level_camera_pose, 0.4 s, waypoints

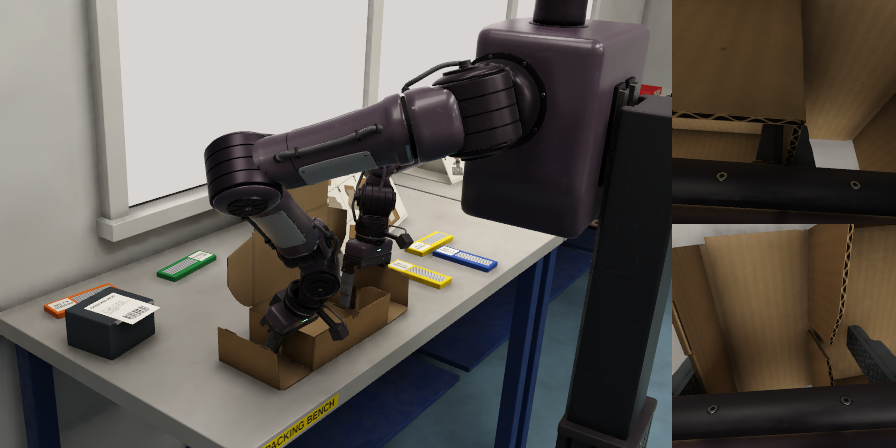R 85 709 1440, -9 99 -12, -61 -15 -78, 110. L -86 718 1236, -40 86 31, -62 0 -78, 3. Base. Camera 737, 2 36 93, 100 -4 0
R521677610491599488439485422110 L478680559460586531438500422003 B500500500

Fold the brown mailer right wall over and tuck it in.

R519667608484597480441475424110 L479682558459586532437499422000
